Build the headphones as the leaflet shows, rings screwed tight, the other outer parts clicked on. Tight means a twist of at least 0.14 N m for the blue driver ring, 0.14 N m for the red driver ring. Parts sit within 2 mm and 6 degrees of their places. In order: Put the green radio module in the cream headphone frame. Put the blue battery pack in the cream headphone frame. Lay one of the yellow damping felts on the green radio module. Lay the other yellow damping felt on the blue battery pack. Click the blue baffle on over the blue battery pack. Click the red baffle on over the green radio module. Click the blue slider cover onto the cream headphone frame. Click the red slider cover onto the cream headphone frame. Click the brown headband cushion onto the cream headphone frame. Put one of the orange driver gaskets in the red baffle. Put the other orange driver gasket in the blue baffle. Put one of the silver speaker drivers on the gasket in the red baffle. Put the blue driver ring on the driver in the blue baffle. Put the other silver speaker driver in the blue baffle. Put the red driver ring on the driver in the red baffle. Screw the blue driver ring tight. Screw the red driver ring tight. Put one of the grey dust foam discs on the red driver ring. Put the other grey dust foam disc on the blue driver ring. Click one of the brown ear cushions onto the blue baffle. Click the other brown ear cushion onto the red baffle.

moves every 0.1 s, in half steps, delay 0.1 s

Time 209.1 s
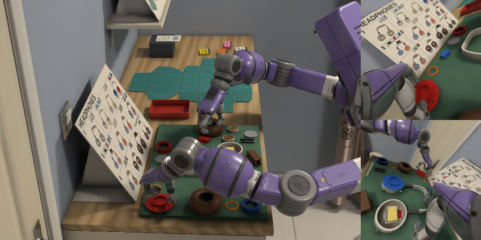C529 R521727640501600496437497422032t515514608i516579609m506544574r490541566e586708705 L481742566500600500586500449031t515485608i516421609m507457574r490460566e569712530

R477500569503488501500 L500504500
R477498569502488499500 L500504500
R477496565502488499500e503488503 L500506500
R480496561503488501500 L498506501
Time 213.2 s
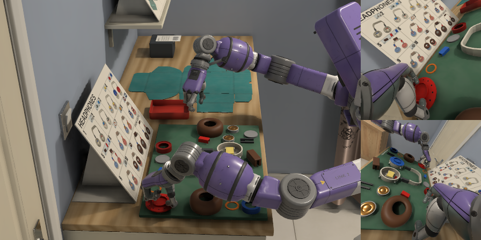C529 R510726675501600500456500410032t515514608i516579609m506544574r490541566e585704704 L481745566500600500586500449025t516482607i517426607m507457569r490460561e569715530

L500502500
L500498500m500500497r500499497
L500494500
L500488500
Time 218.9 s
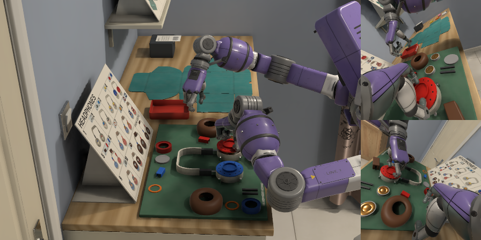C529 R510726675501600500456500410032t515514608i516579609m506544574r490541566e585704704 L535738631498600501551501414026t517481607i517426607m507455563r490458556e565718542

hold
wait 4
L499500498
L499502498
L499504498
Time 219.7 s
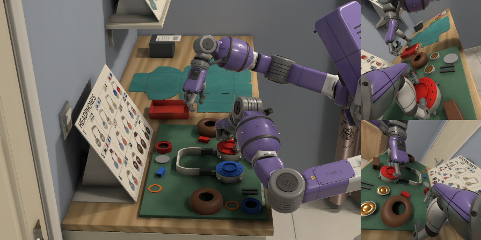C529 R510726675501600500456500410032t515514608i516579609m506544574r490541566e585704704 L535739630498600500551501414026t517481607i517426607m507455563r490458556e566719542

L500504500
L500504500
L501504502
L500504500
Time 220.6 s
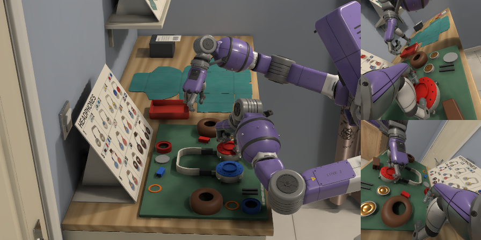C529 R510726675501600500456500410032t515514608i516579609m506544574r490541566e585704704 L535740630498600501551502414026t516481607i516426607m507455563r490457556e566720542

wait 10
L500502500
L500506500
L500510500
L500514500
hold
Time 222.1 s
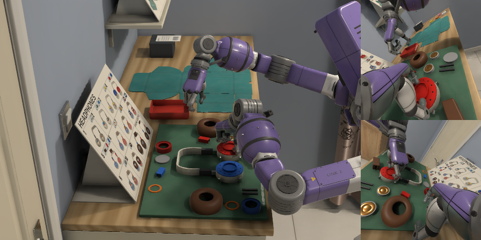C529 R510726675500600500456500410032t515514608i516579609m506544574r490541566e585704704 L535740630498600501551502414026t516481607i516426607m507455562r490457556e566720542

L500510500
hold
L500510500
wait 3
L500502500
L500504500
L500502500
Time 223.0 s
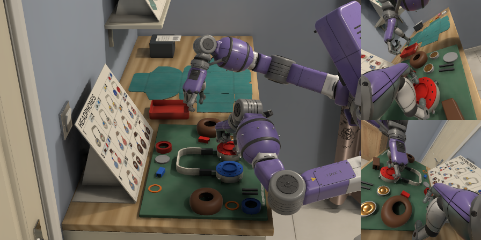C529 R510726675501600500456500410032t515514608i516579609m506544574r490541566e585704704 L535741630498600501551502414026t516482607i516426607m507455562r490457556e566720542

L500500500
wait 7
L500498500
L500496500
hold
hold
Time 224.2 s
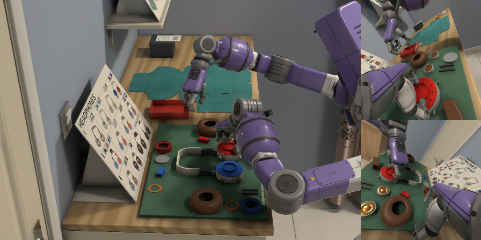C529 R510726675501600500456500410032t515514608i516579609m506544574r490541566e585704704 L535740630498600500551501414026t516482607i516426608m507455562r490457556e566720542

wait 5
Rt501500501i500501502m500500501
Rt501496508i501507510m499501512
Rt502487514i502517515m499509532
Rt500479514i505522513m499537547
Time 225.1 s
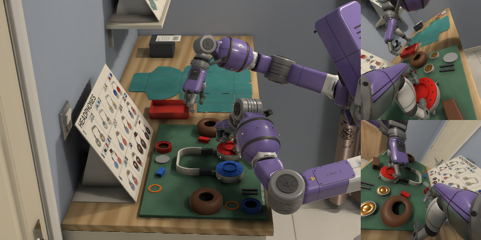C529 R510726675501600500456500410036t516512613i516584615m506543581r490541566e585704704 L535740630498600500551501414026t516482607i516426608m507455562r490457556e566720542

Rt498479507i505515506m501560538
Rt500486501i506509501m501546519
Rt499493499m501531503
hold
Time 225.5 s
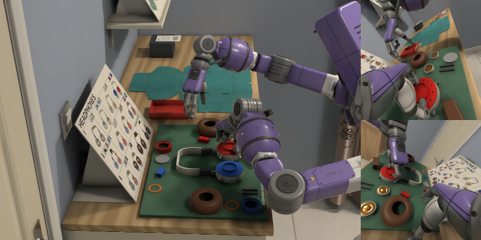C529 R510726675501600500456500410096t516489623i522604625m506597626r490541566e585704704 L535740630498600500551501414026t516482607i516426608m507455562r490457556e566720542

hold
L500500500t500496499i501505499
L500502500t500499500i500501500
Lt500501500i500499500
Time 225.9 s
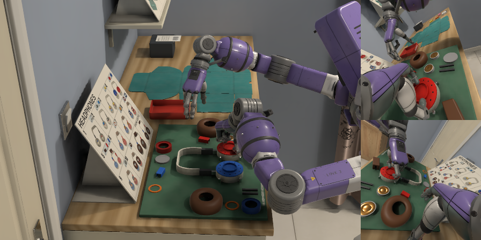C529 R510726675501600500456500410096t515488623i523605624m506606626r490541566e585704704 L535740630498600501551501414026t516482607i517426608m507455562r490457556e566720542

Lt499502500i500498500
Lt499502501i500498500
Lt499503502i499497500
Lt499504503i499497500
Lt500503502
Lt500503502
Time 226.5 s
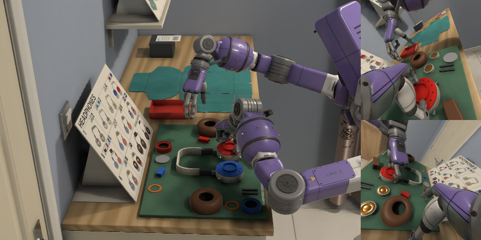C529 R510726675501600500456500410096t515488623i523605624m506606626r490541566e585704704 L535740630498600501551502414031t515484609i516422608m507455562r490457556e566720542

Lt500503502
Lt500504502
Lt500504501
R499500498500502500500t500510501i500491501m500495499 L499500498t500505501
R499500496500506500500t500516501i500485501m500489499 L499494498
R501500496500510500500t500516501i500485501m500489500 L497486497
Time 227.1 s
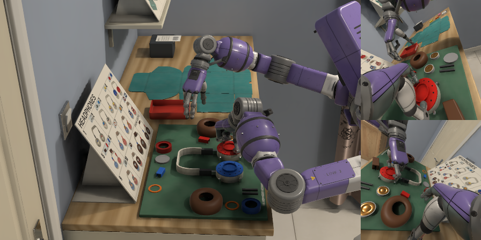C529 R510726675501600500455500411094t515493624i523600625m506603625r490541566e585704704 L535740630498600500551501414034t515487610i516422608m507455562r490457556e566719542

R502500493500514500500t500513500i500488500m500487500 L494480496500498500500t501500499i500499501m500501502r500501502
R502500493500516500500t500513500i500488500m500488500 L489478491500494500500t501497498m500501506r500501505
R503502491500516500500t500507500i500495500m500488500 L484480489500492500500r500501505
R503502491500518500500t500506500i500495500m500494500 L478482486500490500500m500500506r500501505
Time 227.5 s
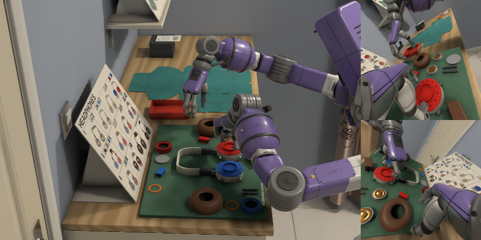C529 R510726674501600500446500416059t515511624i523583625m506587625r490541566e587705706 L534736629498600500554501416034t516487609i516421609m507456566r490458559e565717542

R503502491500522500500i500497500m500495500 L477484487499490498500t500499499m500500506r500501505
R503500489500524500500t500501500i500499500m500499500 L474484485499488498500m500501505r500502504
R503500489500524500500t500507500i500497500m500496500r500500498 L472484486500488500500m500501504r500501503
R503500489498524501500t499500500i500499500m500499500r501500500 L472486486500488500500
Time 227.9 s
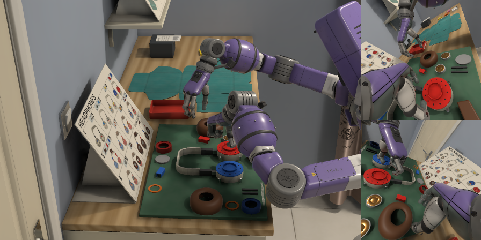C529 R511727672501600500434501425052t515514624i523580625m506582625r490541566e590706709 L529732626499600500560500420032t516486608i516421609m507456573r490459565e565715542

R502502487498526501500t500506500i500496500m500496500r500500499 L470486485500486500500
R502502487500526500500t500497500i501500500m500499500r500500501 L466490482499486498500
R501502485500528500500 L464494480500486500500
R501500485500528500500i500502500 L462500481500486500500
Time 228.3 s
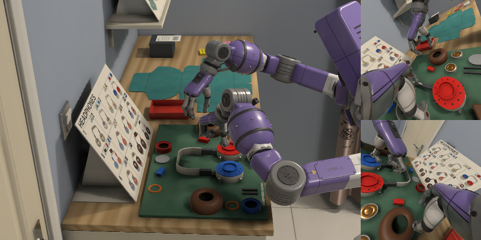C529 R511727669501600500421500439046t515517624i524578625m506579625r490541566e592707711 L522730623500600500567500426032t516486608i516421609m507457574r490460566e565713542

R503502484500530500500e506492506 L458502480500484500500
R503504484500530500500 L458504482500486500500
R505506484500530500500 L458504480500486500500
R505506484500530500500 L458506482500486500500
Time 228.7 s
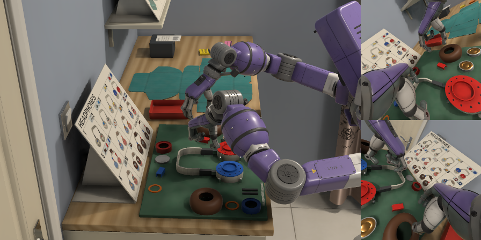C529 R512728666500600500410500457050t515514624i523579625m506579625r490541566e593706712 L513730619500600500575500433032t516486608i516421609m507457574r490460566e565712543

R504506482500530500500 L458506482499484503500
R503508482500528500500 L461506484499486503500
R504508482500530500500 L460504482500486500500
R505508484500530500500 L460504480500486500500
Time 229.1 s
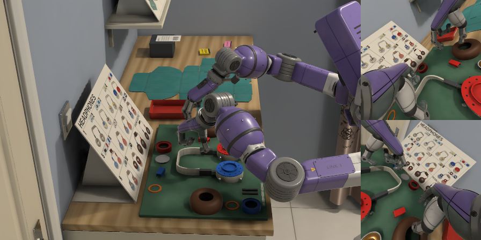C529 R513729662500600499403500477050t515514624i523579625m506579625r490541566e592705712 L505731615500600500581500442032t516486608i516421609m507457574r490460566e564712544

R505506484500528500500 L460504480501486502500e496488508
R505506484500528500500 L460504482501486502500
R507506483500528500500 L460502482500486500500
R505506484500526500500 L463504483500486500500
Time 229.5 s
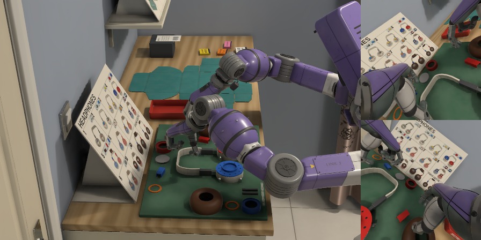C529 R514730658500600499400500499050t515514624i523579625m506579625r490541566e590705710 L496732611500600500587500450032t516486608i516421609m507457574r490460566e564710546

R503508484502526499500e489490487 L465502482501486502500
R503508484502524499500 L467502484501488502500
R504506486500522500500 L467502484498490501500
R504504488500520500500 L468502487498490501500
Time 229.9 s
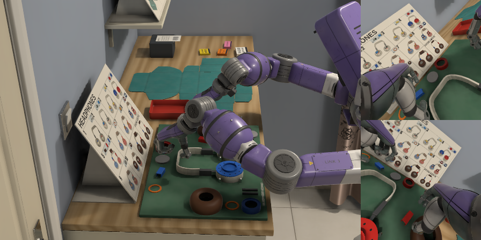C529 R515732655500600500401500517050t515514624i523579625m506579625r490541566e588704707 L489733608500600500591500458032t516486608i516421609m507457574r490460566e563709549

R503504491500520500500 L471504489500490500500
R503504491500518500500 L475502489501490502500
R503506491500516500500 L477500489501492502500
R503506491500514500500 L480500492500494500500
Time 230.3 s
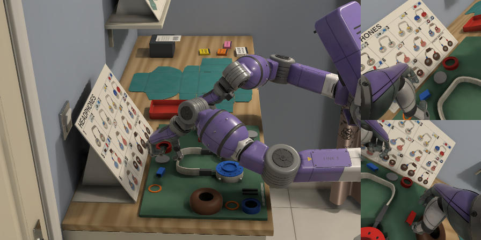C529 R515733653500600499405500530050t515514624i523579625m506579625r490541566e585703704 L483733605500600500594500465032t516486608i516421609m507457574r490460566e563707553

R502504493500512500500 L484502491500494500500
R501502496500508500500 L490502495
hold
hold
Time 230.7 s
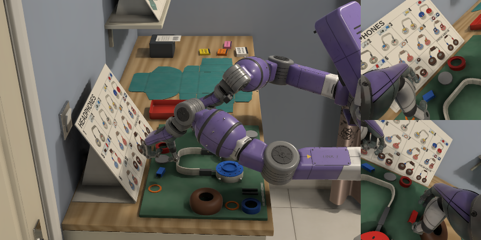C529 R516733652500600499407500537050t515514624i523579625m506579625r490541566e584704702 L480734604500600500595500468032t516486608i516421609m507457574r490460566e563706555

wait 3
Lt500500501i500499502m500500501
Lt501504507i500493509m499499511
Lt502513514i502484515m498485535
Lt499521514i504478513m499463547
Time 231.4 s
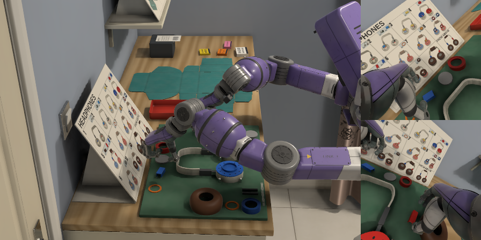C529 R516733652500600499407500537050t515514624i523579625m506579625r490541566e584704702 L480734604500600500595500468034t516486610i516418612m506457577r490460566e563706556

Lt498520508i507483506m501442538
Lt499513502i506492501m502457518
Lt500506499i504498499m501472502
Lt500503499m500488499
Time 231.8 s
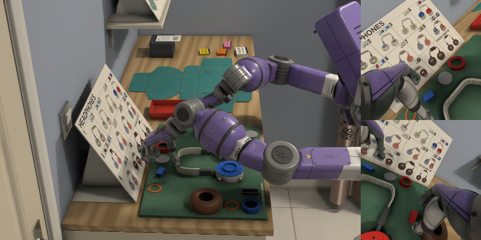C529 R516733652500600499407500537050t515514624i523579625m506579625r490541566e584704702 L480734604500600500595500468094t515509624i522396625m506406626r490460566e563706556

hold
hold
hold
hold
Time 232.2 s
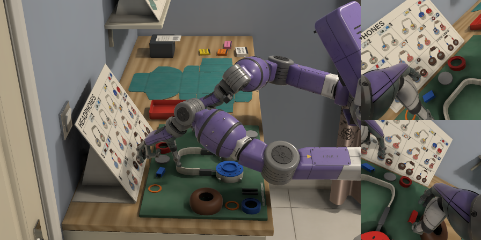C529 R516733652500600499407500537050t515514624i523579625m506579625r490541566e584704702 L480734604500600500595500468096t515512623i523394624m506394626r490460566e563706556

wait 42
Lt500490502i500509502m500504500
R500502500502502499500 L498502501500498500500t500484502i500515502m500510500
R500506500 L498504501t500484501i500516501m500512500
R499508498502500499500 L501508502501500502500t500488500i500511500m500511500
R499508498502500499500 L500508500t500490500i500510500m500512500
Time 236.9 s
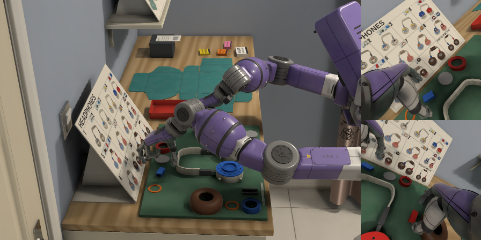C529 R516734652500600500407500538050t515514624i523579625m506579625r490541566e584704701 L480734604500600500595500468074t515497625i523410626m506404625r490460566e563706556

R499508498504500499500 L500510500t500487500i500512500m500512500
R499510498 L501510502501500502500t500485500i500511500m500512500
R500510500504500499500 L501512502i500511500m500512500
R500510500504500501500 L500512500t500491500i500505500m500512500
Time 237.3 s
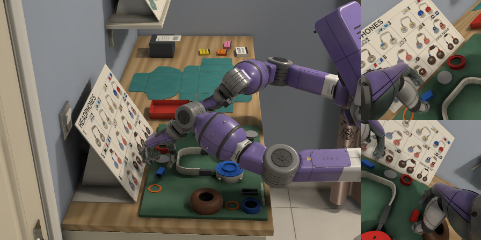C529 R515736652501600502407500538050t515514624i523579625m506579625r490541566e583704701 L480736604498600500595502468046t515482625i523423626m506419626r490460566e563708555

R500510500504500501500 L500512500501498502500t500498500i500506500m500511500
R500512500 L500514500t500497500i500505500m500505500
R500512500504500499500 L500512500501500502500t500499499i500502499
R500512500 L500512500501500502500t500493499i500504499m500503499r500500499
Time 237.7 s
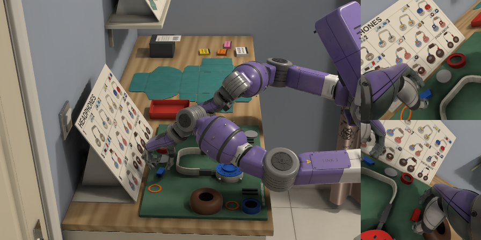C529 R515738652501600505407499538050t515514624i523579625m506579625r490541566e583705700 L480739604497600501595503469031t515477625i523431626m506430626r490460566e563710553

R499510498504500499500 L500510500501500502500t500501500i500501500m500501500r500500501
R499510498 L499510503501500502500t500495499i500503500m500503499r500500499
R500508500502500499500 L499508503t500502500i500499500m501500500r500500501
R500508500502500499500 L500508500
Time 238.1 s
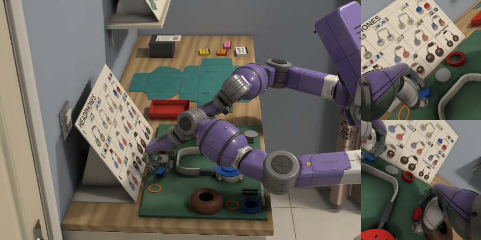C529 R515740652501600507407499538050t515514624i523579625m506579625r490541566e582706699 L480741604496600501595504469026t515473624i523433625m506432625r490460565e563712552

R500506500 L500506500501500502500t500502501
R499504498502500499500 L500506500
Lm499500500
hold
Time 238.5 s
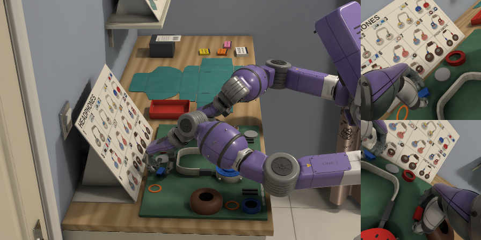C529 R515741652502600508407499538050t515514624i523579625m506579625r490541566e582706699 L480742605495600502595505469028t515475624i523431625m507432625r490460566e563713552

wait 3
R502502499
R503504501 L500502500
hold
R500502500 L502502499
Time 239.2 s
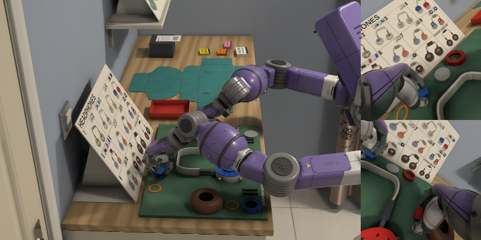C529 R516742652502600508407499538050t515514624i523579625m506579625r490541566e582706699 L480742604495600502595505469028t515475625i523431625m506432625r490460566e563713552

hold
hold
hold
Rt500505500i500496500m500496500 Lt500495500i500503500m500504500
Ri500495500m500495500
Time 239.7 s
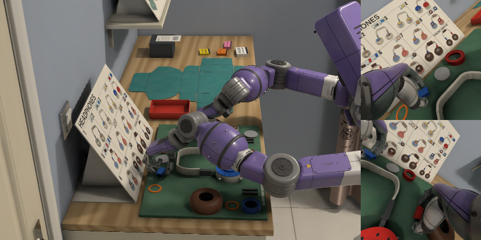C529 R516742652502600508407499538050t515514624i523579625m506579625r490541566e582707699 L480742604495600502595505469028t515474625i523431625m506432625r490460566e563713551

Rt500505500i500495500 Lt500494500i500503501m500504501
Rt500504500i500495500m500495500 Lt500495499i500503500m500504500
Rt500504500i500495500m500495500 Lt500495500i500504500m500505500
Rt500504500i500495500m500495500 Lt500495500i500505500m500506500
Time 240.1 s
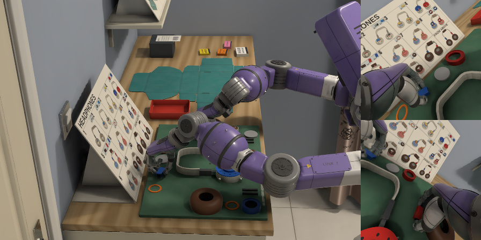C529 R516742652502600508407499538039t515519624i523574625m506574625r490541566e582707699 L480742604495600502595505469018t515469625i523435626m506436626r490460566e563713551

Rt500504500i500495500m500495500 Lt500501500i500504500m501500500
Rt500499500i500497500m501500500 Lt500496498i500501499m500502498r500500499
Rt500505499i500498499m500498499r500500499 Lt501490496i499503498m500505497r500500497
Rt501511498i500496499m500496499r500500497 Lt501484495i499504498m499507497
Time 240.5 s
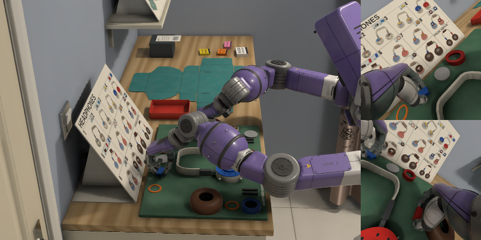C529 R516742652502600508407499538033t515521625i524570626m506569626r490541566e582707699 L480742604495600502595505469016t515469625i524438626m506438626r490460566e563713551

Rt501516497i499494499m500494498 Li499506499r500500497
Ri499494499m500494498r500500497 Lt501487496r500500497
Rt501515496i499492498m500492497r500500497 Li499506498m500507497
Rt501515497i499491498 Lr500500497
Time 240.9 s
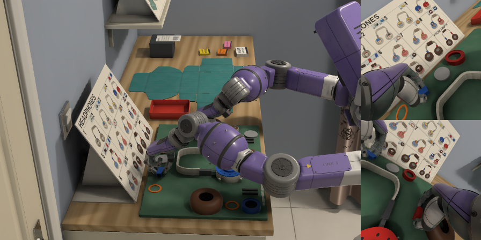C529 R516742652502600508407499538031t515523624i524570626m507569625r490541563e582707699 L480743604495600502595505469013t516466624i523437625m506438625r490459562e563713551

Rr500500497
Ri499492498r500501497 Lr500499497
hold
Rm499493498r500501497
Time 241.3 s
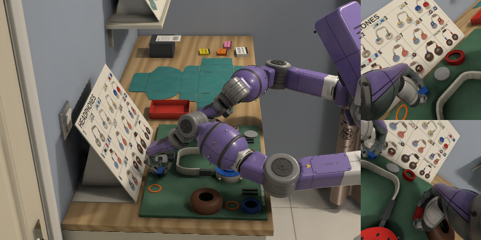C529 R516742652502600508407499538031t515523624i524569625m507569625r490541559e582707699 L480743604495600502595505469013t516466624i523437625m506439625r490459559e563713551

Lr500499498
L500498500
Rr500501499 L500492500500502500500
R498500501 L501486502500504500500
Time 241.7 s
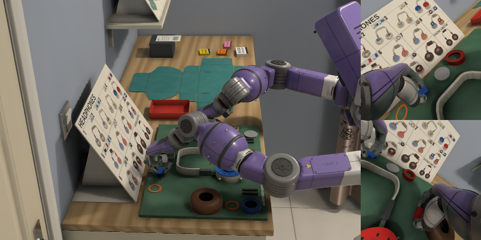C529 R516742652502600508407499538031t515523625i524569625m506569625r490542557e582707699 L480743604495600502595505469013t516466624i523437625m506439625r490458557e563713551

R497498499501498502500 L503482501500506500500
L504482499500508500500
R499498498500498500500 L506482498500508500500
R497498499 L508486499500510500500
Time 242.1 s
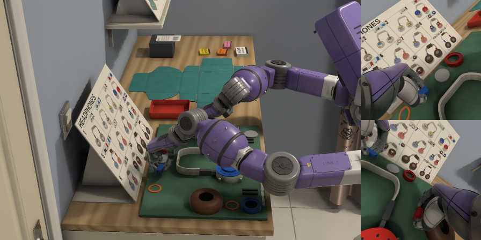C529 R515742651501600509407498537031t515523625i524569625m506569625r490543556e582707699 L481739604495600502594505465013t516466624i523437625m506439625r490458556e563712551

R497498499500496500500 L510490499500512500500e502492487
R499498498 L512492498500514500500
R499498498500496500500 L514492497500514500500
L515494499500514500500
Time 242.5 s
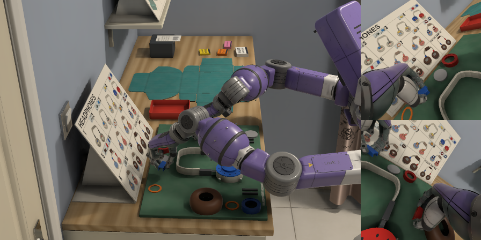C529 R515741651501600509406498535031t515523625i524569625m506569625r490543556e582706699 L483737604495600502590505457013t516466624i523437625m506439625r490458556e564710549

R497500497500496500500 L515494499500516500500
R497500497500496500500 L515492501500518500500
R497500497500496500500 L516492499499518498500
R497500499500496500500 L516492499499518498500
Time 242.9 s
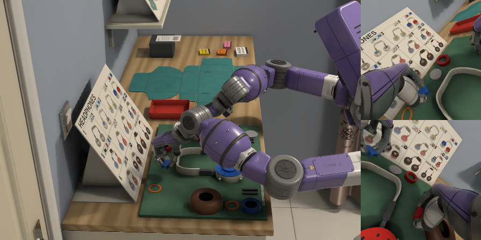C529 R514741651501600509405498532031t515523625i524569625m506569625r490543556e582706699 L486735604495600502585505447013t516466624i523437625m506439625r490458556e564711546

R497500497500496500500 L516492499502518499500t500488496r500499499
R497500497500496500500 L516494499502518499500
R497500497500496500500 L518492498500520500500
R497500499500496500500 L518494498500520500500
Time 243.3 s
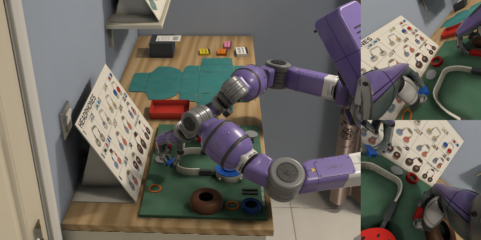C529 R514741650501600509405498530031t515523625i524569625m506569625r490543556e582706699 L489734604496600503577505437013t515466624i523437625m506439625r490457556e565711544

R497498499500496500500 L518494498500520500500
R497498497500496500500 L518496498499520498500
R497500497500494500500 L518498498499520498500
R497500497 L518500498500520500500
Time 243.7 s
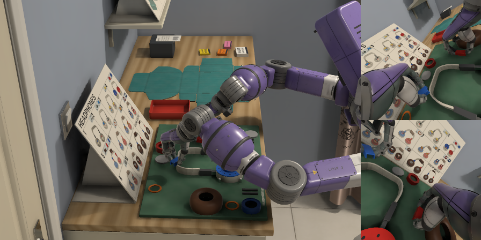C529 R513741650501600509404498527031t515523625i524569625m506569625r490543556e582706699 L493732603496600504567505426013t515466624i523437625m506439625r490457555e565712542

R496500499500496500500 L520500497500522500500
R495500497500494500500 L520498497500522500500
L518500498500522500500
R497500499500496500500 L518502498500522500500
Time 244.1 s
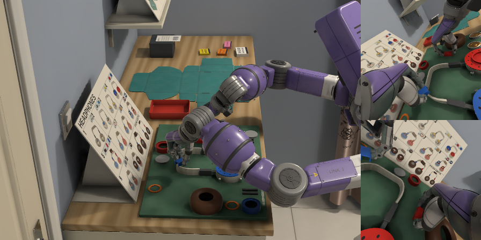C529 R512741649500600509403498523031t515523625i524569625m506569625r490543556e582706699 L497732603497600504555505417013t515466624i523437625m506439625r490457555e566713540

R497500497500496500500 L518502498501522497500
R497500497500494500500 L520500497499522498500
R497500497500494500500 L518500498500520500500
R496500499 L518500498500520500500
